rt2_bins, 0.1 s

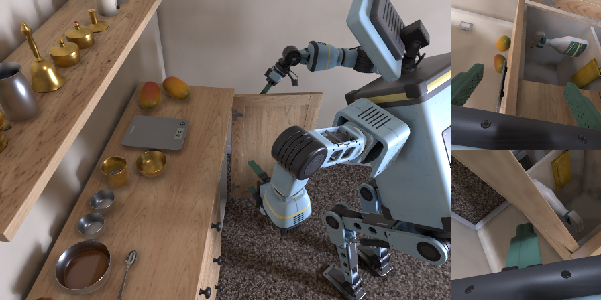R 660 118 753, 17 56 -81, -49 76 42, 0. L 303 484 786, 97 -23 -10, -10 2 -99, 110. Camera -258 1027 1687, 56 -43 -71, -61 -79 0

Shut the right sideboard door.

0 127 128 128 128 128 128 254 128 128 128 128 128 128 1
